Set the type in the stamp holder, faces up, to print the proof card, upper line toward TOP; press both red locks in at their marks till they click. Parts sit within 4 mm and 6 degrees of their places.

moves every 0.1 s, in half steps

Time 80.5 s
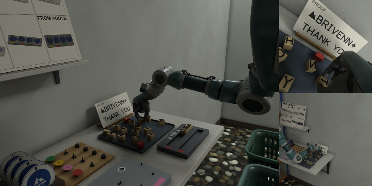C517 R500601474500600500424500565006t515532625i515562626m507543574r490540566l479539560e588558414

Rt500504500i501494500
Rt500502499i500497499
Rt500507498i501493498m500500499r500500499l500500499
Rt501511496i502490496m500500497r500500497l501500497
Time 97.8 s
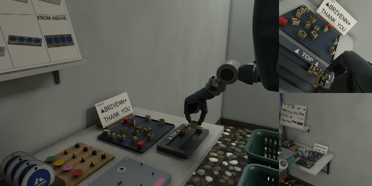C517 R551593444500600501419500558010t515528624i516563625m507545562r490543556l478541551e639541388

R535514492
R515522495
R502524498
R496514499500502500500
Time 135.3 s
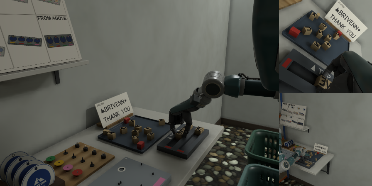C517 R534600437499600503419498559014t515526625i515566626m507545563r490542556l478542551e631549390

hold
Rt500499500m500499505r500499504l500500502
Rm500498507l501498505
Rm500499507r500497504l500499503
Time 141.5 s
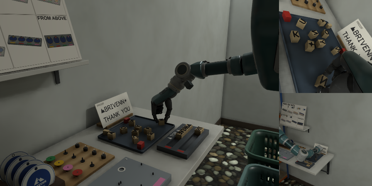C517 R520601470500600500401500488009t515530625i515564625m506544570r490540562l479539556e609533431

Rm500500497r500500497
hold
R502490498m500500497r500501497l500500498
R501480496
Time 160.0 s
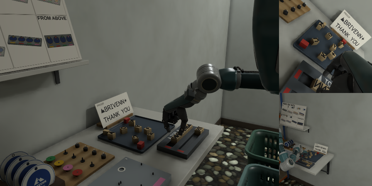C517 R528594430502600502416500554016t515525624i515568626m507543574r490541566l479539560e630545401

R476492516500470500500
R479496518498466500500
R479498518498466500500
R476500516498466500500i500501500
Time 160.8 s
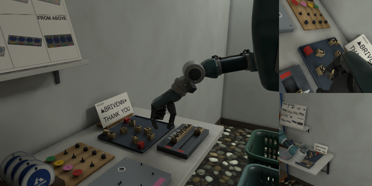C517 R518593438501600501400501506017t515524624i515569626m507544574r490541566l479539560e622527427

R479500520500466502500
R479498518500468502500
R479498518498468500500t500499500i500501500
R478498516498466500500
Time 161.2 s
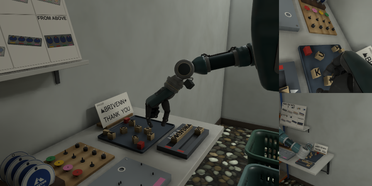C517 R514594442500600501401500484017t515524624i515569626m507544574r490541566l479539560e615524434

R478498516500464500500
R478500516500466500500
R478498516500466500500
R480498514500466500500
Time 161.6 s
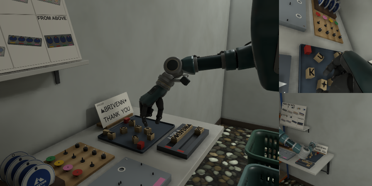C517 R509593447500600500410500456018t514524624i515570626m507544574r490541566l479539560e606529435

R478498516500466500500
R476500516500466500500
R484508511500476500500
R492516503500490500500
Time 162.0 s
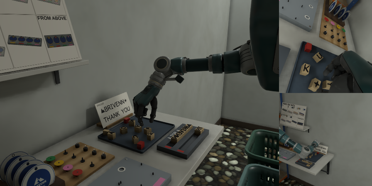C517 R504595450500600500421500439018t514524624i515570626m507544574r490541566l479539560e596534436

R502514498
R502506498
R502500498500500500500
hold
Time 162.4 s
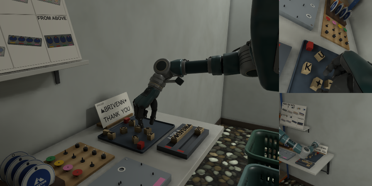C517 R505596450500600499421500439018t514524624i515570626m507544574r490541566l479539560e595535435

hold
R500502498
R502506498
R504510497502498500500
R504510497
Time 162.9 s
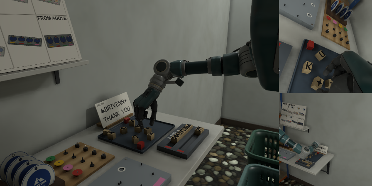C517 R505598450500600500421500438018t514524624i515570626m507544574r490541566l479539560e595536435

R502508498
R502508498
R502508498
R502508498
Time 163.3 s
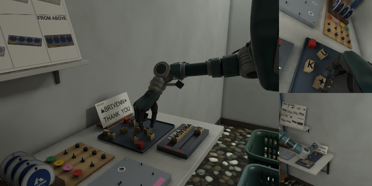C517 R505600450500600500422500438018t514524624i515570626m507544574r490541566l479539560e594536435

R500508498
hold
R500502498
hold
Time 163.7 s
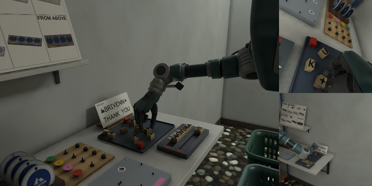C517 R505601450500600500422500438018t514524624i515570626m507544574r490541566l479539560e594537434

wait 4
R501496496
hold
R502498498
hold
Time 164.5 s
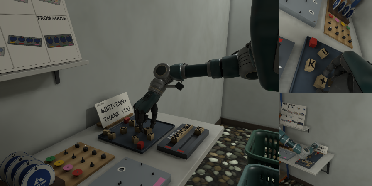C517 R505601450500600500422500438018t514524624i515570626m507544574r490541566l479539560e594537434

hold
Rt501503500i500496500
Rt501505500i500494500
Rt500505500i500494500
Rt500504500i500493500
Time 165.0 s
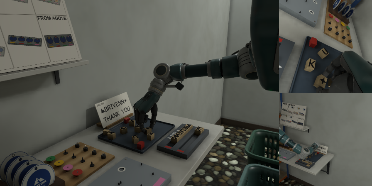C517 R505601450500600500422500438012t515528624i515565626m507544574r490541566l479539560e594537434

Rt499500500i500498499
Rt501504499i501494498m500500499l500500499
Rt501510497i501491497m500500497r500500497l500500497
Rt501511497i501490497l501500497
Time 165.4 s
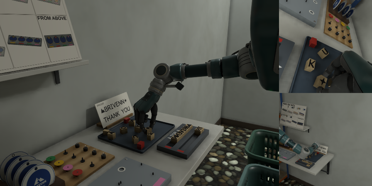C517 R505601450500600500422500438010t515528624i515563625m507544573r490541565l479539558e594537434

Rt501511497m500500497r500500497
Rm500500497r500500497l501501498
Rm500500497l500500498
Rt501510498m500500497r500500497l500500498
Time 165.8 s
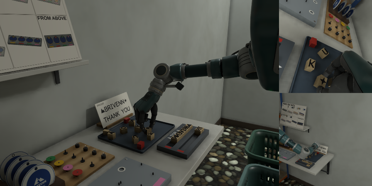C517 R505601450500600500422500438010t515529624i515563625m507544569r490541561l479540555e594537434

Rm500500497l500500498
R502496498m500500497r500501497l500501498
R502488498
R502478498m500500497r500501498l500501498
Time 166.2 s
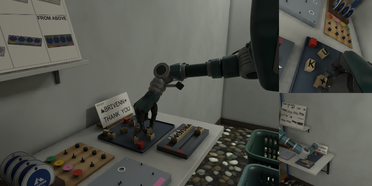C517 R505600450500600500422500438010t515529624i515563625m507544566r490541558l479540553e594537435

R501474496
R501472496
R503474495500504500500m500501499r500501499l500501499
R507476493500510500500
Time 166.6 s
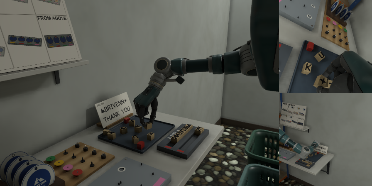C517 R505595450500600500421500439010t515529624i515563625m507544563r490542557l478541551e596534436

R514484485500520500500
R518492477500528500500
R522498472500534500500
R522500472500534500500
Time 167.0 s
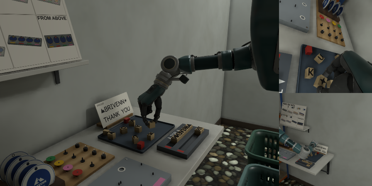C517 R508593447500600500412501452010t515529624i515563625m507545563r490542556l478542551e605530435

R520498474500534500500
R518496475500534500500
R520498472500534500500
R522500472500534500500e534464498
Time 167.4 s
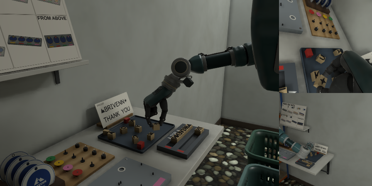C517 R513593441501600500402501479010t515529624i515563625m507545563r490542556l478542551e614523435

R522500472500534500500
R520500472500534500500
R519500470500534500500
R519498470500534500500
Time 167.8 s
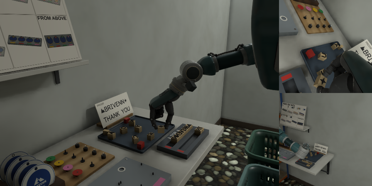C517 R517593435500600500400500505010t515529624i515563625m507545563r490542556l478542551e620521432

R520500472500536500500
R520500476500536500500
R520500476500534500500
R520500476500534500500
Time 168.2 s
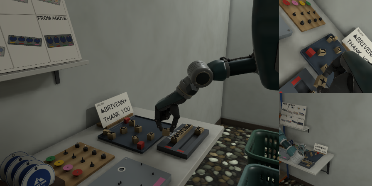C517 R521593431500600499404500527010t515529624i515563625m507545563r490542556l478542551e626530421

R520500474502534500500
R518502475502534500500
R513508480500528498500
R510516486500520498500
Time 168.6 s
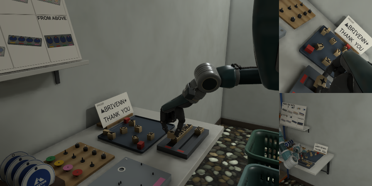C517 R526594426500600499415500553010t515529624i515563625m507545563r490542556l478542551e629540408

R505522491
R503524493
R501516496
hold
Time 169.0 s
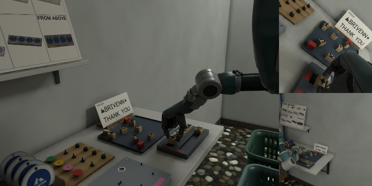C517 R527598424500600499417500556010t515529624i515563625m507545563r490542556l478542551e629543404

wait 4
R498500500
hold
hold
hold
